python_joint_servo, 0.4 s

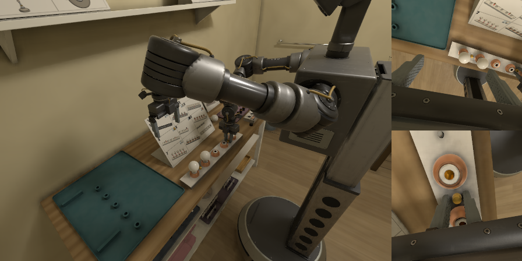R joints 84 -2 -112 97 -69 -8 103, 422 -5 38, 0 0 -100, -100 9 0, 23. L joints 125 43 -119 100 -82 24 142, 521 360 323, 0 0 -100, 0 -100 0, 110. Torso joints 777. Base. Camera 65 755 722, 50 -63 -59, -81 -58 -7
right.servo_j([1.468, -0.031, -1.960, 1.686, -1.200, -0.146, 1.798])
right.gripper.move(0.023)
left.servo_j([2.183, 0.743, -2.083, 1.738, -1.425, 0.419, 2.482])
left.gripper.move(0.110)
torso.move(0.777)
base.move(0.000, 0.000, 0.000)

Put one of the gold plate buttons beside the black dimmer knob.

right.servo_j([1.467, -0.032, -1.960, 1.682, -1.200, -0.145, 1.796])
right.gripper.move(0.011)
